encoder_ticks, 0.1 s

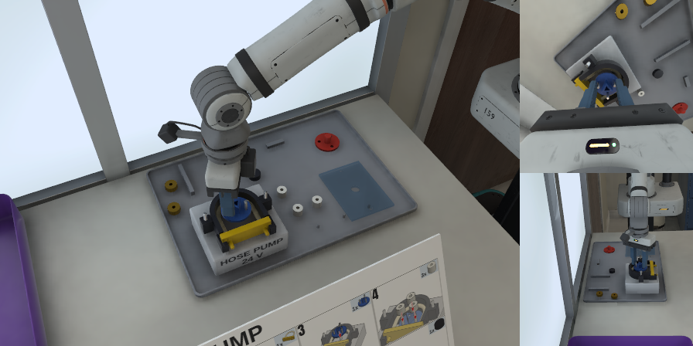R joints 2 55 62 0 63 28, 755 -28 107, 0 0 -100, -50 -87 0, 34. Torso joints 480. Camera 926 492 794, -26 -60 -75, -91 41 -1
2074,2676,2757,2048,2760,2364,34,480

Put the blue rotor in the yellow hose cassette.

2074,2679,2756,2048,2757,2371,25,480
